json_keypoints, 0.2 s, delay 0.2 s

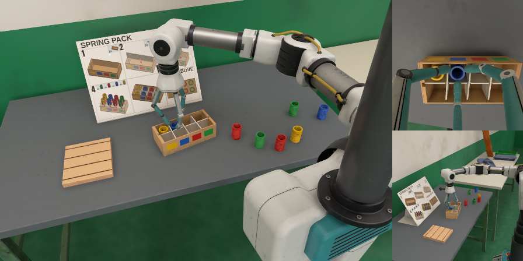R 625 40 66, 0 0 -100, -44 -90 0, 30, tips 0 -22 200, 19 11 199, -18 10 200. Base. Camera -117 255 713, 69 -27 -67, -39 -92 -3
{"arm": {"points": [624.6, 40.4, 185.9, 635.6, 62.9, 65.9, 613.5, 17.6, 65.9], "thumb": [0.0, -21.8, 199.8], "index": [18.9, 10.9, 199.3], "middle": [-18.4, 10.5, 199.9]}, "base": [0.0, 0.0, 0.000]}

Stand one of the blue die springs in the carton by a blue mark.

{"arm": {"points": [619.6, 31.0, 207.6, 631.7, 55.8, 87.5, 607.2, 5.5, 87.7], "thumb": [0.0, -25.9, 198.8], "index": [22.4, 12.9, 199.3], "middle": [-21.9, 12.5, 198.9]}, "base": [-0.1, -0.1, 0.000]}
